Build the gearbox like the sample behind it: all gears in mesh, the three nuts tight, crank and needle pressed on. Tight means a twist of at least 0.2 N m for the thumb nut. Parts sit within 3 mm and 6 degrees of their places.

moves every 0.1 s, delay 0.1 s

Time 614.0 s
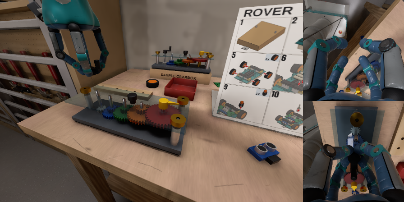C531 R464516311500600500591500542011t500491622i511500622m500516622r486500622e534470297 L433505274500600500415500552031t500522623i522500623m500478623r478500623e364452252 E494531

R500500500t499516490i480507487m497465471r533509474
R500503501t499516490i480507487m497465471r533509474
R501507502t499516490i480507487m497465471r533509474
R501509503t499516490i480507487m497465471r533509474
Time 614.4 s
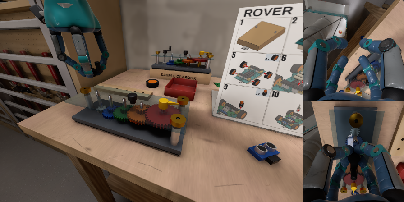C531 R464518312500600500591500542011t500491622i511500622m500516622r486500622e534470297 L433505274500600500415500552031t500522623i522500623m500478623r478500623e364452252 E494531

R501509502t499516490i480507487m497465471r533509474
R501508500t499516490i480507487m497465471r533509474
R501506499t499516490i480507488m497465471r533509474
R500503500t499516490i480507488m497465471r533509474
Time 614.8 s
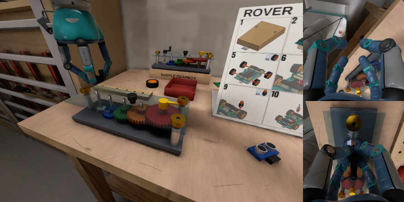C531 R464522313500600500591500542011t500491622i511500622m500516622r486500622e535473297 L433505274500600500415500552031t500522623i522500623m500478623r478500623e364452252 E494531

R500501500t499516490i480507487m497465471r533509474
Rt499516490i480507487m497465471r533509474
Rt499516490i480507487m497465471r533509474
Rt499516490i480508487m497465471r533509474
